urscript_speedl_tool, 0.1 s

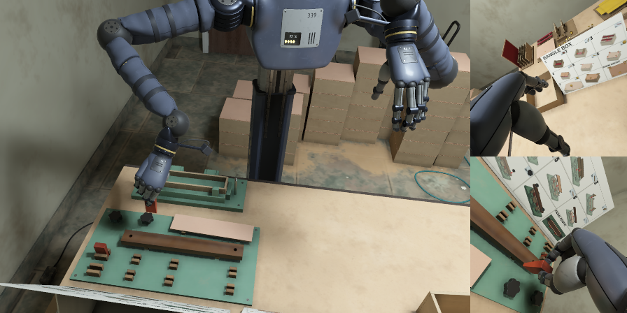R -206 772 717, -35 94 -1, -15 -6 -99, 3, tips 15 33 124, 16 57 125, 6 45 63, -10 43 56, -22 42 51. L 338 439 683, 0 100 0, -14 0 99, 96, tips 15 12 123, 21 -106 124, 4 -106 125, -13 -107 122, -28 -104 102. Base. Camera 902, 2 65 76, 100 -3 0

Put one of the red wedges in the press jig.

speedl(in_tool([0.093, -0.136, -0.043, 0.00, 0.00, 0.00]), a=5) # right
rq_move(255) # right
set_thumb([0.000, 0.000, 0.000]) # right
set_index([0.000, 0.000, 0.000]) # right
set_middle([0.000, 0.000, 0.000]) # right
set_ring([0.000, 0.000, 0.000]) # right
set_little([0.000, 0.000, 0.000]) # right
speedl(in_tool([0.000, 0.000, 0.000, 0.00, 0.00, 0.00]), a=5) # left
rq_move(0) # left
set_thumb([0.000, 0.000, 0.000]) # left
set_index([0.000, 0.000, 0.000]) # left
set_middle([0.000, 0.000, 0.000]) # left
set_ring([0.000, 0.000, 0.000]) # left
set_little([0.000, 0.000, 0.000]) # left
set_base([0.000, 0.000, 0.00])
